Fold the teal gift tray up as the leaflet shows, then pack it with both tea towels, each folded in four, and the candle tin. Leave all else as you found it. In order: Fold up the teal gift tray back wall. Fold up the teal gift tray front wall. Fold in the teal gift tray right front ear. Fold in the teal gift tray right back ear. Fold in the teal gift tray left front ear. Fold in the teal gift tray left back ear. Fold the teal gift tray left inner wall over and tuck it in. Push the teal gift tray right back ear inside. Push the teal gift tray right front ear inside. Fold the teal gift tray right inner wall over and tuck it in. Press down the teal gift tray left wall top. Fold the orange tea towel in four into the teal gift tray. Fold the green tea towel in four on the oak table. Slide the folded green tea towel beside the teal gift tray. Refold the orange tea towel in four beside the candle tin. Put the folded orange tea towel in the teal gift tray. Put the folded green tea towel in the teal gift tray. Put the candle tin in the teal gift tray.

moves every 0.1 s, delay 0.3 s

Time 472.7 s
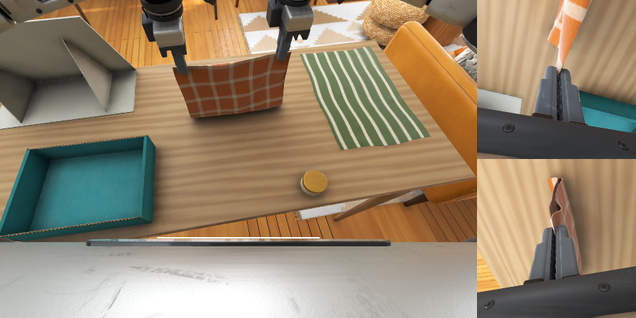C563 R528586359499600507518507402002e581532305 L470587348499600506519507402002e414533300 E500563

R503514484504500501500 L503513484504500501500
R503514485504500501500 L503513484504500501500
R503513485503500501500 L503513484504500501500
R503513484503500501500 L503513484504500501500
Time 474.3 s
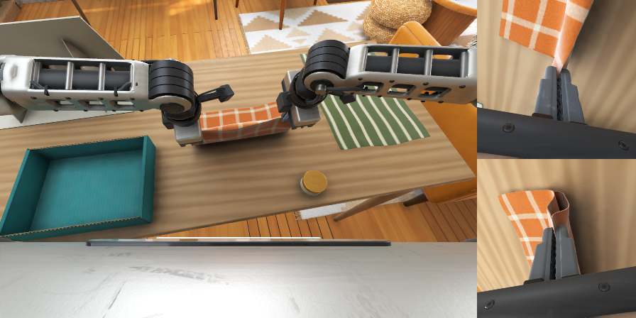C563 R533610331494595530517531406002e603545290 L475610321494595530518531407002e408547293 E500563

R503515485504500501500 L503514485504500501500e505509499
R503514485504500501500 L503514485504500501500e506512498
R503514486504500501500 L503515485504500501500
R503514485504500501500 L503515485504501501500
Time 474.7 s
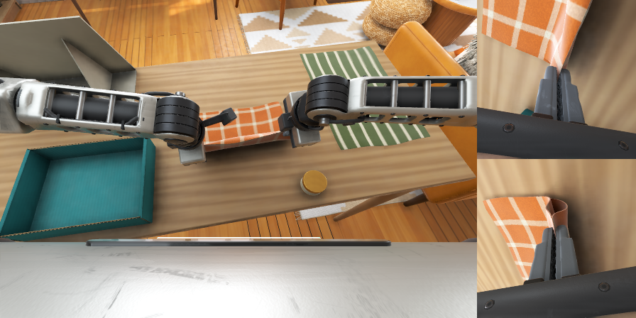C563 R535617325493593536517537408002e606549286 L476617314494593535518536408002e409551292 E500563

R503514484504500500500 L503513485504501501500
R503513485504500500500 L503512485504500501500
R502509488503500501500 L502510487503499501500
R502506490502500501500 L502506491502500500500
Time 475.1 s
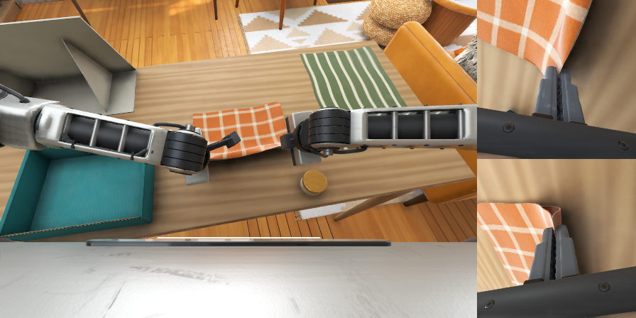C563 R536623319492591541516542411002e608553282 L478623308492591541517542411002e412557291 E500563

R501503495 L501503495501500500500
R500501499501500500500
hold
hold
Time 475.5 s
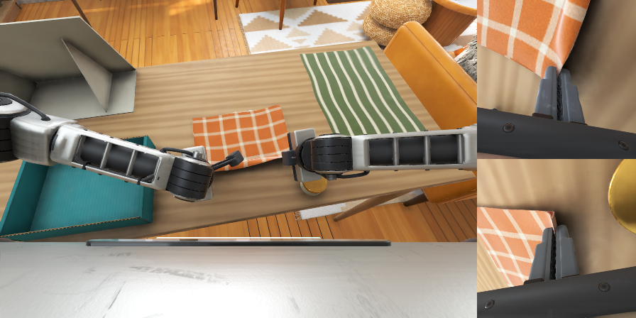C563 R537627313491589545516546413002e610556278 L479627302492589545516546413002e414562290 E500563

R500499500500500500518 L500499500500500500518
R500498500500500500538 L500499500500500500538
R501496499 L500496500
R501493498500500500505 L500492499500500500505
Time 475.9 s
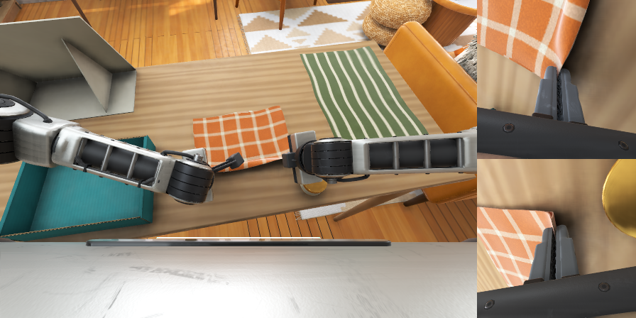C563 R537627313491588546516547413002e610556278 L479627302492589545517546413002e415562290 E500563

R501486496497500499500 L500485496497501500500
R501479495494501499504 L500480496494503500504
R500477494492504500500 L500478501492506501500
R500480494491508500500e498488509 L501480508491509502500
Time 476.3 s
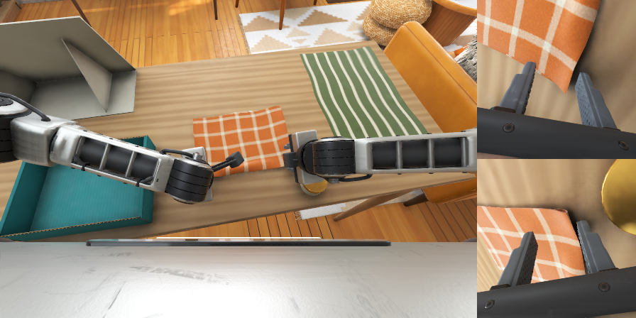C563 R537626312491588546516547413045e610556278 L479626302492589545516546413045e414562290 E500563

R499487495491512501500 L500487517492512502500
R497494496492514503500 L499495525493515502500
R497499496493516503500 L499499528493516503500
R497499497494516503500 L498498529494516503500
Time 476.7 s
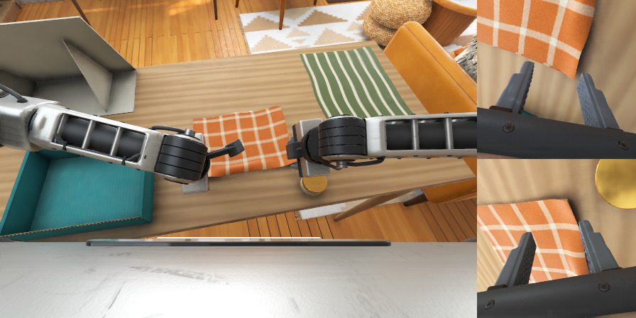C563 R537617310494593537510537408049e611551280 L479617302494593536508536407049e412555293 E500563

R496499498494516503500 L498498529494516503500
R496499497494516503500 L498498528494516503500
R497499497494516503500 L499498528494516503500
R497499497494516503500 L499498528494516503500e508488508
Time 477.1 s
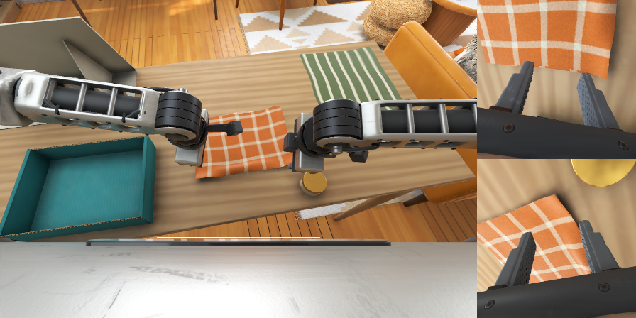C563 R536615308497596527488527404049e608552282 L479615314497596527485526405049e410548294 E500563

R496499497494516504500 L499498527494516503500e510488509
R495499498494516503500 L500499526495516503500
R491501498495517502500 L505501521496516502500
R486502499497517501500 L512502515496517501500
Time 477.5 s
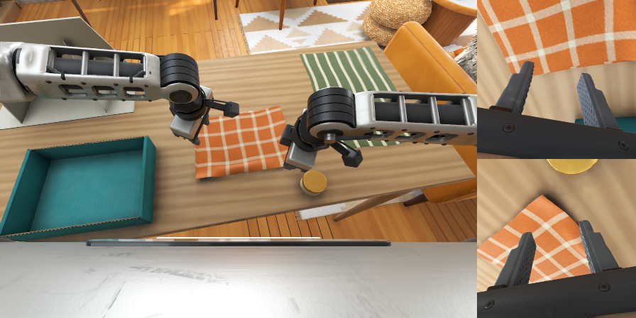C563 R535615307498598519463517409049e606554283 L478615326498598518462516409049e412542297 E500563

R484502498497517501500 L516502511497517501500
R483502499497517501500 L517502510498517501500
R483503499497517501500 L517502510498517501500
R483503499498518500500 L517503510498517501500
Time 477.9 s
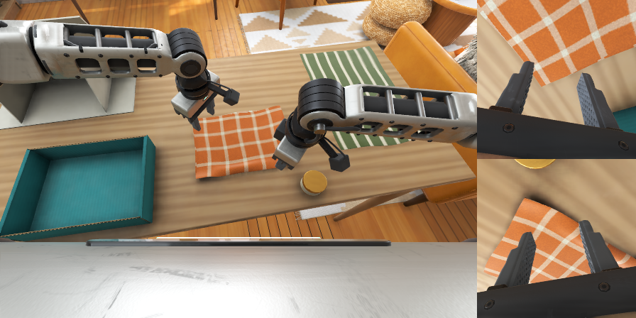C563 R531615306499599512441509420049e602557285 L480615335499599511440508420049e418540301 E500563

R484502499498518500500 L518503509497517501500
R484502499497517501500 L518503509497517500500
R484503499497517501500e484506505 L518503510498517500500
R483503500498517501500 L517503510498517501500
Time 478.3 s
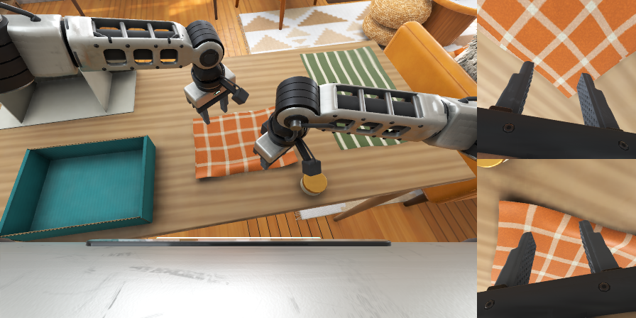C563 R523616306500600508422505438049e594561288 L488616340499600508422504438049e426541304 E500563

R483502499498517501500 L517502510497517501500
R483503499497517501500 L517503509497516500500
R485510501498515500500 L515509508498515500500
R487516504498511500500 L511516507499512501500
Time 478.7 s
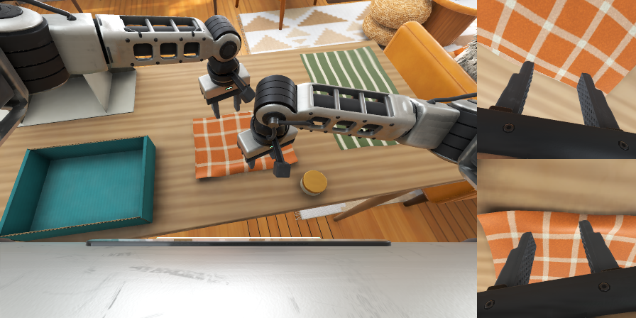C563 R516617305501600504408502460049e587565290 L495617344500600504408501460049e436542306 E500563

R492520505499506501500 L506521504500507501500
R497521505 L503521501500502500500
R499513503 L501513500
L500504500
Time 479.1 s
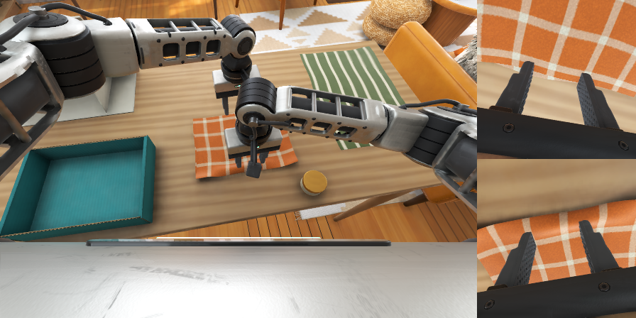C563 R509621306501600500402501481049e580569291 L502621347499600500402499481049e447545306 E500563

R500500500
hold
hold
R500502500 L500501500
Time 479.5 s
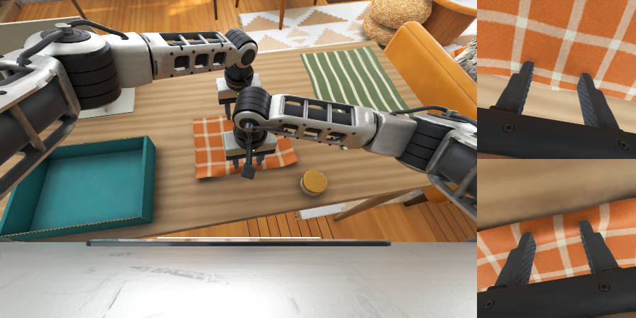C563 R509627307500600500401500483049e579571290 L503627348499600500401499483049e450549305 E500563

R500503500 L500503500
R500503500 L500504500
R500503500 L500503500
R500503500 L500503500
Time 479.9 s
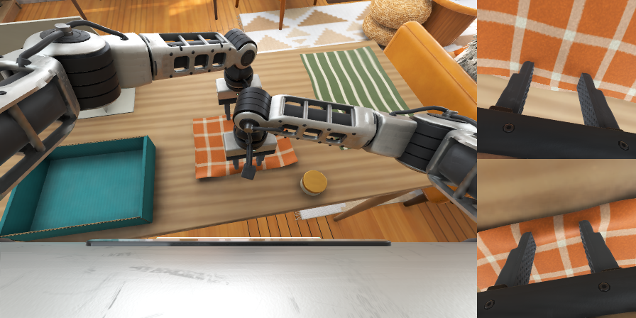C563 R509627307500600500401500483049e579571290 L502627348499600500401499483049e450549305 E500563

R500503500 L500503500
R500503500 L500504500
R500503500 L500504500
R500503500 L500503500
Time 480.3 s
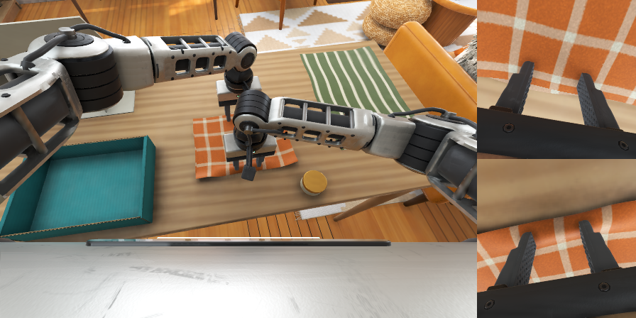C563 R509628307500600500401500483049e579571289 L503629347499600500401499483049e450550304 E500563

R500503500 L500503501
R500503500 L500503500
R500503500 L500503500
R500503500 L500504500
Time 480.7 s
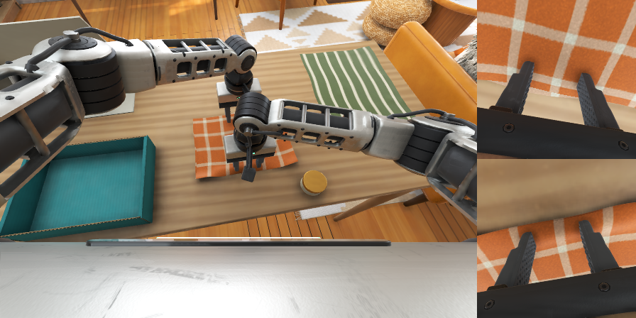C563 R509630307500600500401500483049e579572289 L503630348499600500401499483049e451551304 E500563

R500504500 L500504499
R500504500
R500504500
hold
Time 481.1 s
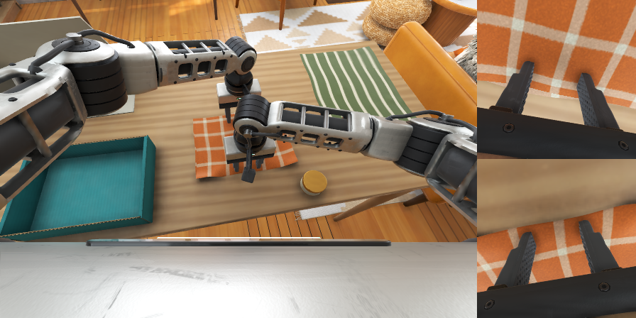C563 R509631307500600500401500483049e578572289 L503631348500600500401500483049e451551304 E500563

R500504500500501500494 L500504500500500500494
hold
R501503500
R501503500499500500500 L499503499
R500503500499500500494 L499503499499500500494
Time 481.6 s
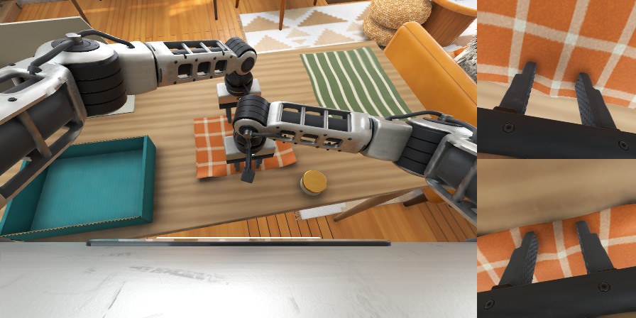C563 R509631307500600501401500484044e578572289 L503631348500600501401500483044e451551304 E500563

hold
R501503500500500500495 L499504500499500500494
hold
R501503500499500500493 L499503499500500500495
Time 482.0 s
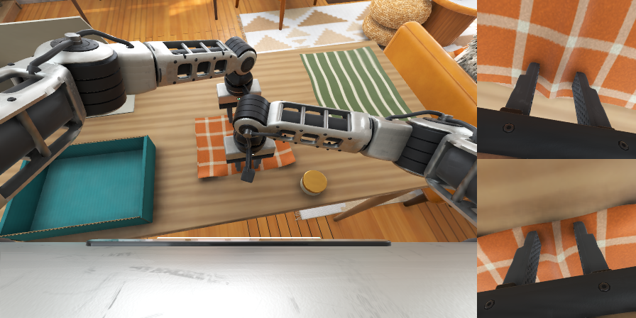C563 R508631307500600500401500484038e578572289 L503631348500600500401500483038e451551304 E500563

hold
R500503500500500499495 L500504500500500501493
hold
R501503500500500500493 L500503500499500500495
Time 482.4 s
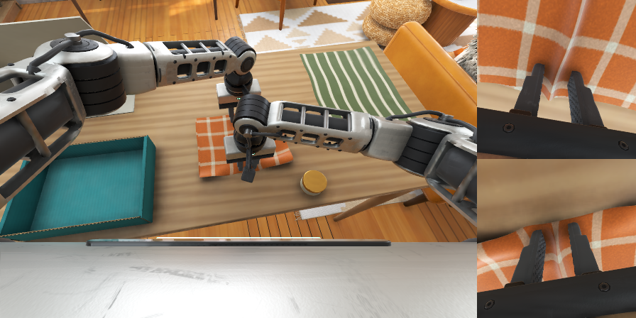C563 R509631307500600500401500483027e578572289 L503631348500600500401500483028e451551304 E500563

hold
R501503500499500500495 L499504499499500500494
hold
R501504500500500500496 L499503499500500500497
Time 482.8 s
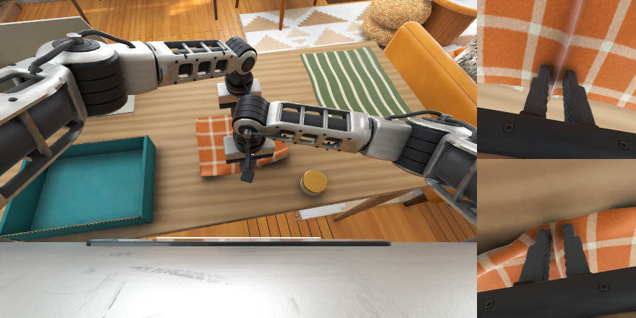C563 R508631307500600501401500483016e578572289 L503631348500600500401500483016e452551304 E500563

hold
R502503499500500499495 L499504500500500500495
R501503499499500499495
R501503500
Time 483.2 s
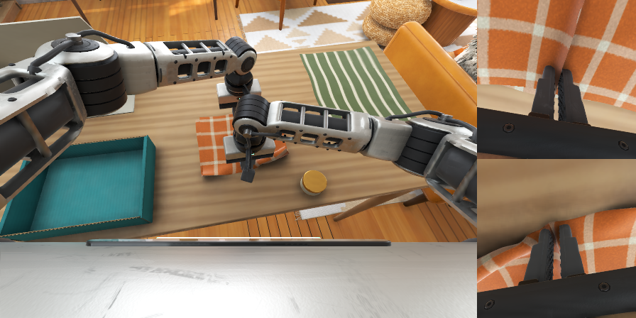C563 R508631307499600501401499483009e578572289 L503631348500600500401500483006e451551304 E500563

hold
R501504500
hold
hold
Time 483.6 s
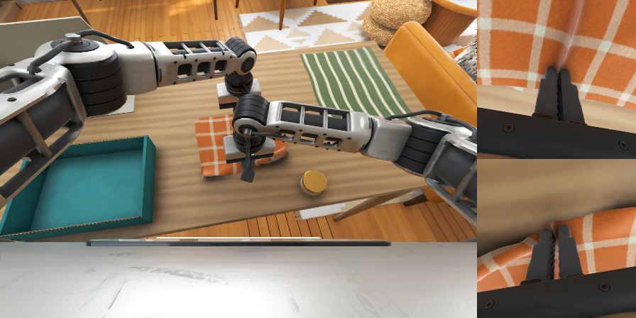C563 R508631308500600500401500483007e578572289 L503631348500600500401500483002e451551304 E500563

hold
L499500500
L499498499499500500500
L500497497497500500500
L501498495496500500500
L501499494496500499500
L501500494495500499500
L501500494495500499500
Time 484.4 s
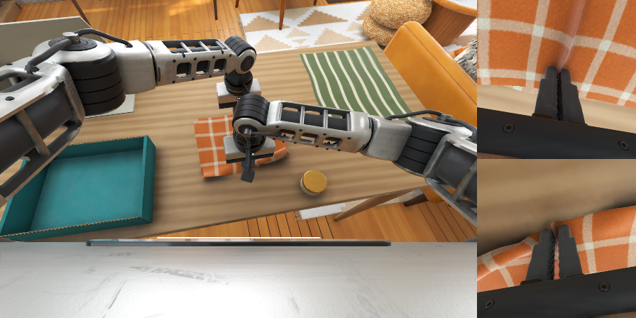C563 R508631307500600500401500483007e578572289 L503630347500600498401500483002e451551304 E500563

L502500494495500499523
hold
L500499500499500500525
L500497502
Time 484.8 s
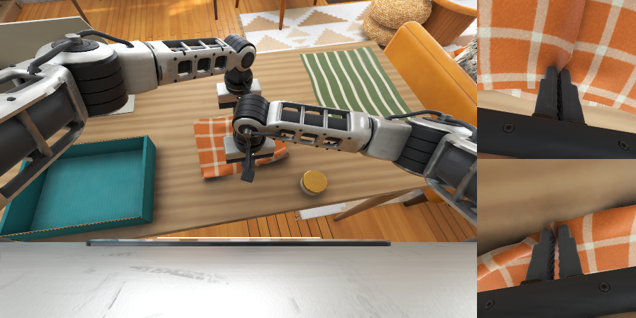C563 R508631307500600500401500483007e578572289 L503630344501600492401500483002e451551304 E500563

L500496504
L499498508502500500500
L497500513504500501500
L497500515505500501500
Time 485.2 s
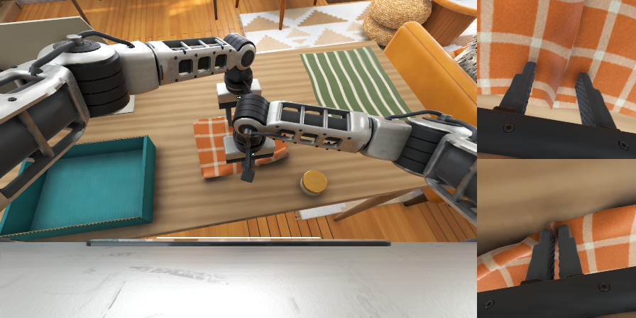C563 R508631307500600500401500483007e578572289 L503629344501599489401499483045e452551304 E500563

L497501515505500501500
L497501515504500501500
L498501514504501501500
L499501509
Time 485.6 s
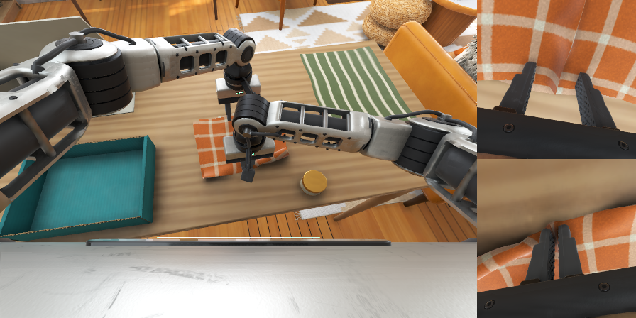C563 R508631307500600500401500483007e578572289 L502628348501600494401500483045e453551304 E500563

L499501504501500500500
hold
hold
hold
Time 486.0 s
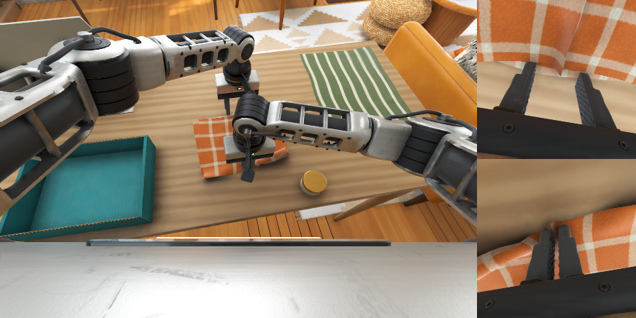C563 R508631307500600500401500483007e578572289 L501629354499600499401499484045e456551304 E500563

L501501501
L501503502
L501504502
L501504501
L500503500
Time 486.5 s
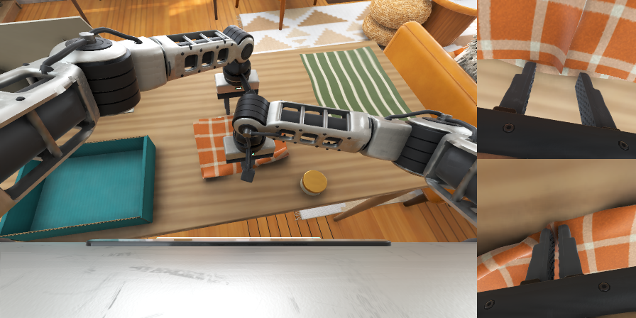C563 R508631307500600500401500483007e578572289 L501629354499600499401499484045e456551303 E500563

L500503500
L500504501
L500504501
L500505500
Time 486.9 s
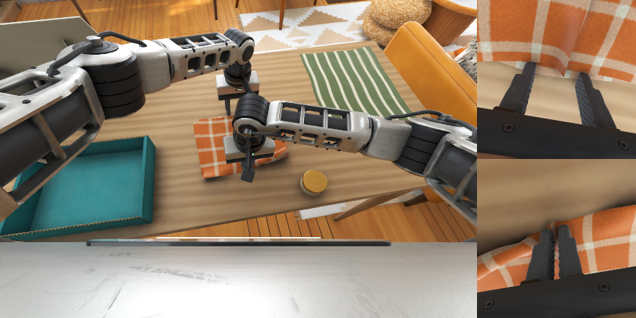C563 R508631307500600500401500483007e578572289 L502630354500600499401499484045e458551303 E500563

hold
L499504500
hold
L500503500
L500503500500500501494
hold
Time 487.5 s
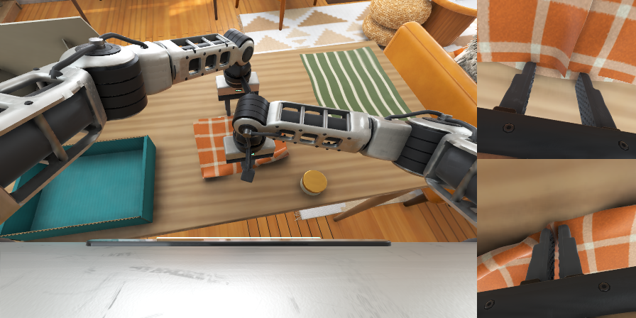C563 R508631308500600500401500483007e578572289 L502631355500600499401500484045e459552303 E500563

L499504500
hold
L499503500500500500495
hold
L499504500500500500494
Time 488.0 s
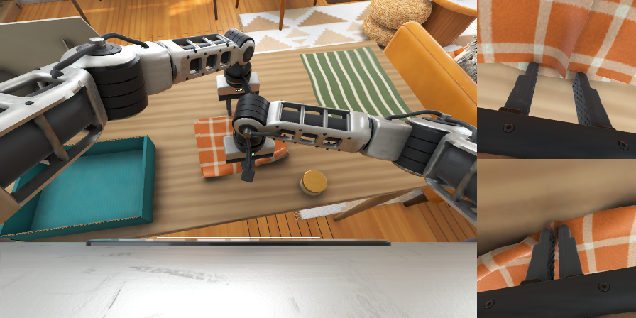C563 R508631308500600500401500483007e578572289 L502631355500600499401499484039e459552303 E500563

hold
L499504500500500501495
hold
L499504500500500501494
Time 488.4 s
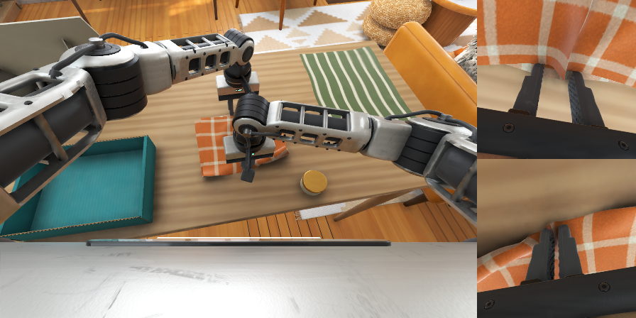C563 R508631308500600500401500483007e578572289 L502631355500600500401500484029e459552303 E500563

hold
L498503499500500500495
hold
L499504500500500500495
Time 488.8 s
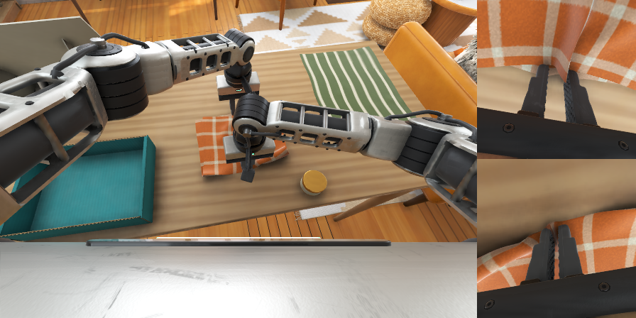C563 R508631308500600500401500483007e578572289 L502631355500600500401500484019e459552303 E500563

L499504500
L499504500500500501497
hold
hold
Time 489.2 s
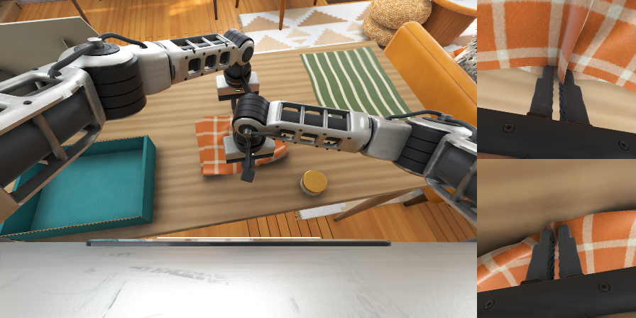C563 R508631308500600500401500483007e578572289 L502631355500600500401500484008e458552303 E500563

L499503500500500500495
hold
L499504500
hold
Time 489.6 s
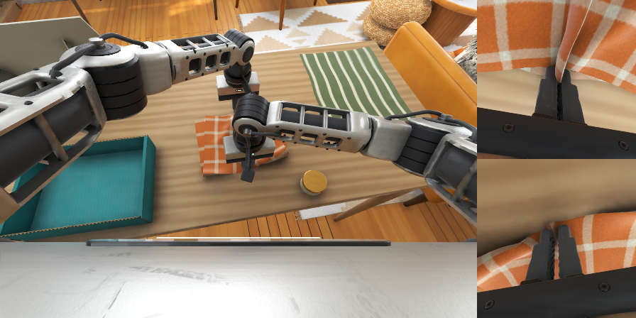C563 R508631308500600500401500483007e578572289 L502631355500600500401500484002e459552303 E500563

hold
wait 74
L499500499
L499498498
L500498496499500500500
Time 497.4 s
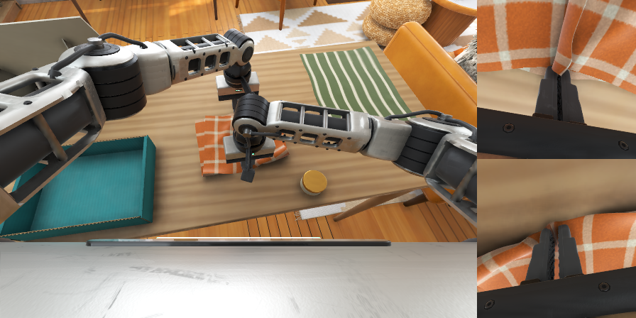C563 R508631308500600500401500483007e578572289 L502631355500600500401500484002e458552303 E500563

L501498494498500500500
L502499492497500500500
L502500492497500500500
L501501492498499499500
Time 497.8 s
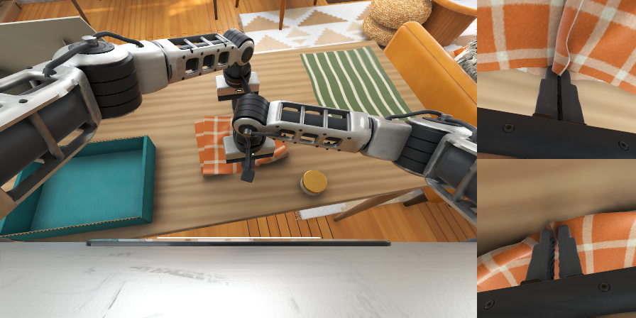C563 R508631307500600500401500483007e578572289 L502630354500600499401500484002e456552303 E500563

L501500492498499499500
L501500492497500500500
L502500492497500500523
L502500495
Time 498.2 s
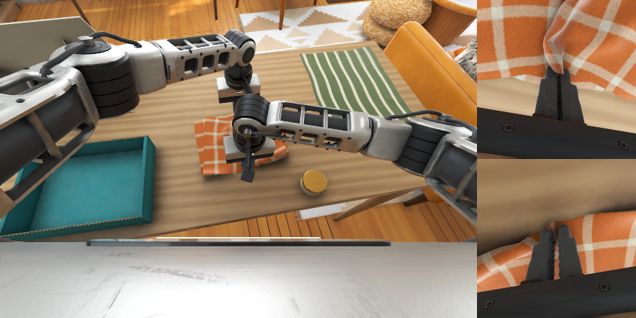C563 R508631307500600500401500483007e578572289 L502630350500600496401500483002e455552303 E500563

L500499498500500500540
L500497501500500500530
L499494503500500500500
L499495507502500500500
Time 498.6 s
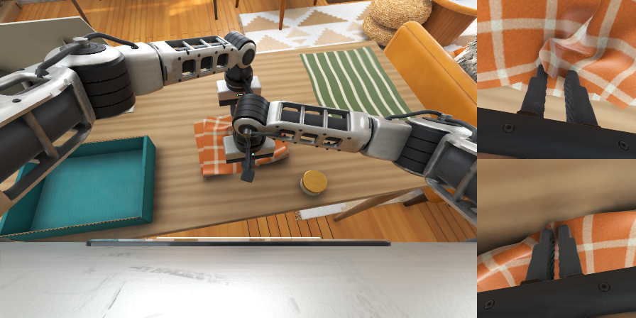C563 R508631307500600500401500483007e578572289 L503630347501600493402499483025e454552303 E500563

L498498511504500500500
L498499512504500501500
L498499511504500501495
L499501509
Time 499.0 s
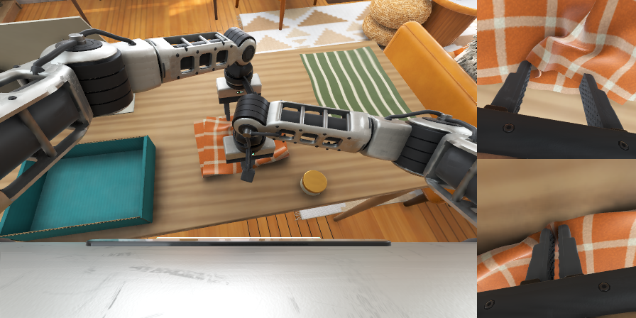C563 R508631307500600500401500483007e578572289 L503628348501600494401500483055e453551304 E500563

L499503508501500500495
L500504508
L500504508
hold
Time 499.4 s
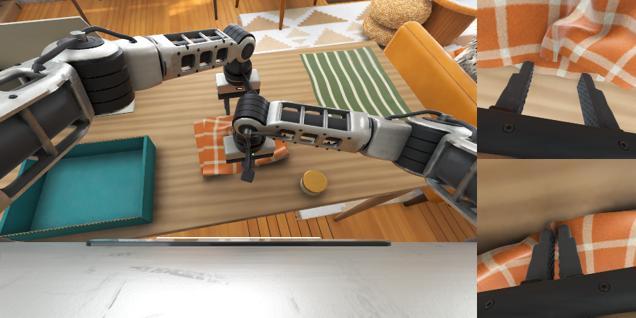C563 R508631307500600500401500483007e578572289 L502627353500600500402500483050e454551304 E500563

hold
hold
L499501500500498500495
L497503498500493500500
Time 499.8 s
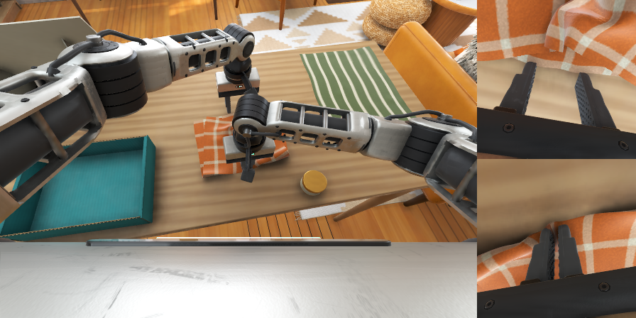C563 R508631307500600500401500483007e578572289 L502629356500600499402500483045e459551303 E500563

L497504497500492500500
L499504499
L500503500500499500500
L500503500
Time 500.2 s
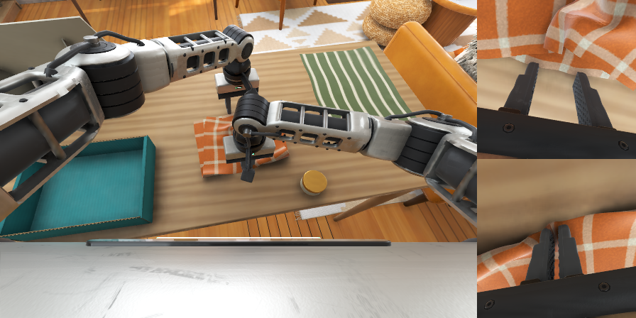C563 R508631307500600500401500483007e578572289 L501629355500600500403500477040e458552303 E500563

L500504500
L500504500
L500504500
L500505500
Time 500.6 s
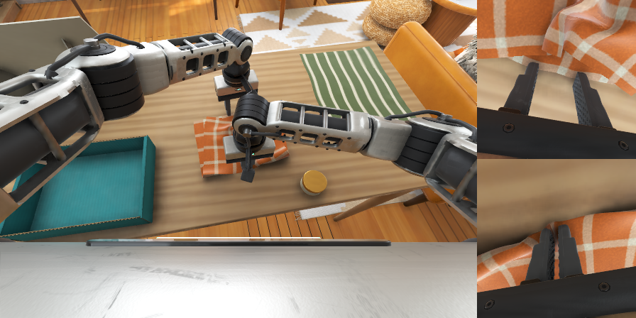C563 R508631307500600500401500483007e578572289 L501631355500600500403500474040e457552303 E500563

hold
L500504500
hold
hold
